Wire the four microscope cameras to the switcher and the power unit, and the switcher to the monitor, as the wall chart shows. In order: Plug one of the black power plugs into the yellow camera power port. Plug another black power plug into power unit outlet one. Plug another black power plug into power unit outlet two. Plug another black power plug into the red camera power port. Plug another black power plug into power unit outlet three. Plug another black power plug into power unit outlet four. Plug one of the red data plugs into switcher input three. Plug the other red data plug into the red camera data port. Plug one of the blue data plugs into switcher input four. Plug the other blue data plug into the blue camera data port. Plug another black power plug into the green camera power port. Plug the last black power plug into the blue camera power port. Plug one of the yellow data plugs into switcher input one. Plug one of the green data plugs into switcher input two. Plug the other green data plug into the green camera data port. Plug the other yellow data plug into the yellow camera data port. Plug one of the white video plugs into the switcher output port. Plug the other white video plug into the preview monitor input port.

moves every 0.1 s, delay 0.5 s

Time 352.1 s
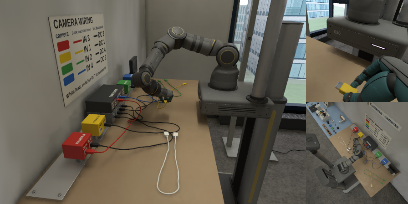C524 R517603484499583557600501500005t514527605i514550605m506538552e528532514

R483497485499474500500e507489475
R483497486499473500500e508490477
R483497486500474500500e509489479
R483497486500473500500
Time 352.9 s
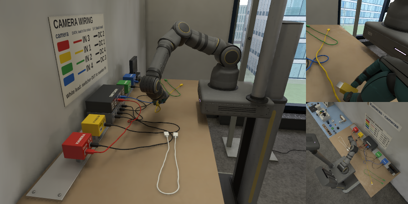C524 R506601474468583546583501556005t514528604i513551606m506538552e531525493

R476498492500473500500
R475498492500473500500
R476498493500474500500
R477497493499476500500
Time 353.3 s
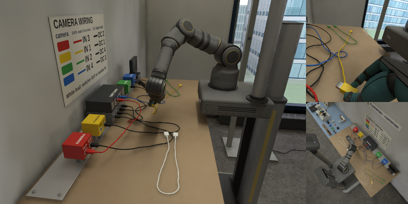C524 R501601470458583537567501574005t514528604i513551606m506538552e533523490

R480497495499479500500t500510496i502488496
R484498496499483500500
R489499497500488500500
R494499498500492500500
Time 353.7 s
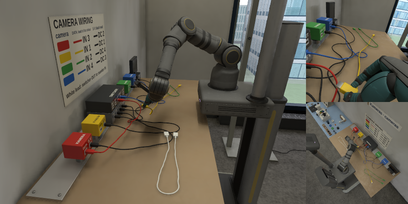C524 R493600467449583524544501590005t514528604i513551606m506538552e534521489

hold
hold
hold
R500500501
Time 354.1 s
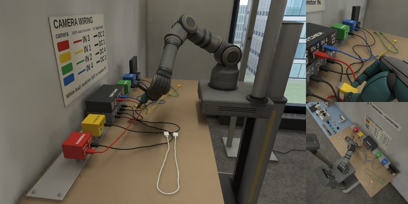C524 R485600465445583510520501598005t514527604i513551606m506538552e535518491

hold
hold
hold
hold
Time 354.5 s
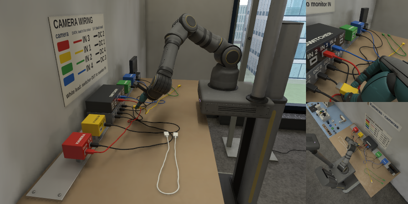C524 R484600464444583508515501599005t514527604i513551606m506538552e535518491

hold
hold
hold
hold
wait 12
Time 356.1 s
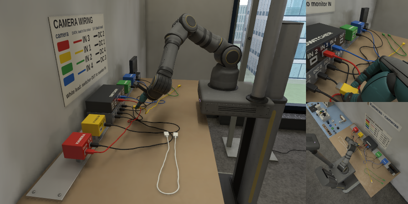C524 R484600464444583507515501599005t514527604i513551606m506538552e535518491

hold
hold
hold
hold
hold
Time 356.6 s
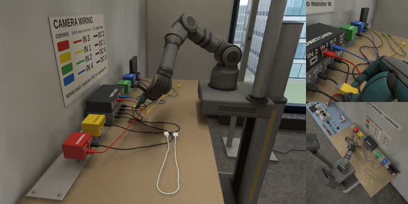C524 R484600464444583507515501599005t514527604i513551606m506538552e535518491

hold
hold
hold
hold
hold
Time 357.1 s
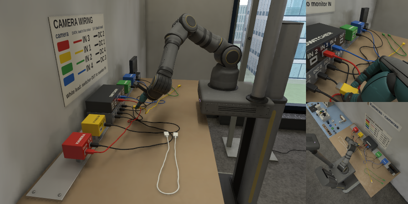C524 R484600464444583507515501599005t514527604i513551606m506538552e535518491

hold
hold
hold
hold
R496499502
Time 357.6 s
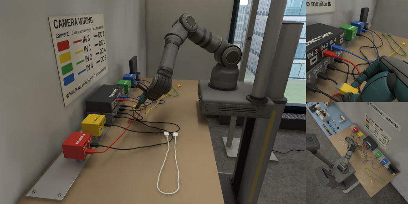C524 R484600464444583507515501599005t514527604i513551606m506538552e535518491

R491500502500500499500
R484500503501500498500
R479501503501500497500
R475501504502500497500
R472501504502499497500
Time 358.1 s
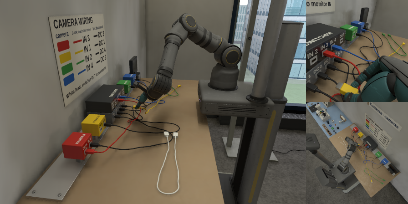C524 R484600464444583507515501599005t514527604i513551606m506538552e535518491

R471501505502499497500
R471501504501499497500
R474501504
R477501504
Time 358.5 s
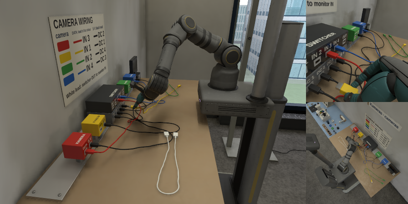C524 R480600465446584508515500599005t514527604i513551606m506538552e534521490

R482500504500500499500
R487500503
R492499502
hold
